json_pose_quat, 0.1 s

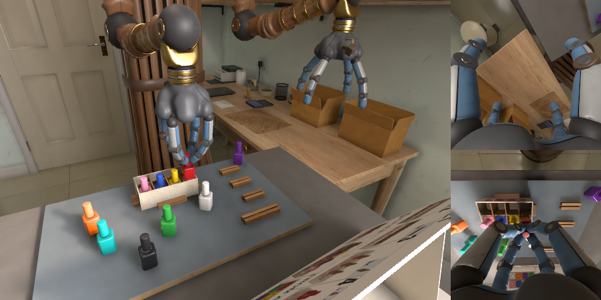R 542 -268 129, 0 0 -100, 82 57 0, 11, tips 0 -15 179, 15 0 178, 0 15 179, -15 0 179. L 599 222 218, 0 -1 -100, 0 -100 1, 195, tips 0 110 179, 110 0 179, 0 -110 179, -110 0 179. Camera 1020 -528 445, -68 54 -49, 61 79 2
{"right": {"position": [0.542, -0.268, 0.129], "rotation": [0.001, 0.465, 0.885, 0.001], "gripper": 0.011, "thumb": [0.000, -0.015, 0.179], "index": [0.015, 0.000, 0.178], "middle": [0.000, 0.015, 0.179], "ring": [-0.015, 0.000, 0.179]}, "left": {"position": [0.599, 0.222, 0.218], "rotation": [0.003, 1.000, -0.001, 0.002], "gripper": 0.195, "thumb": [0.000, 0.110, 0.179], "index": [0.110, 0.000, 0.179], "middle": [0.000, -0.110, 0.179], "ring": [-0.110, 0.000, 0.179]}}

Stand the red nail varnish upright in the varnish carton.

{"right": {"position": [0.542, -0.269, 0.124], "gripper": 0.000, "thumb": [0.000, -0.005, 0.173], "index": [0.001, 0.000, 0.170], "middle": [0.000, 0.000, 0.171], "ring": [0.000, -0.001, 0.171]}}
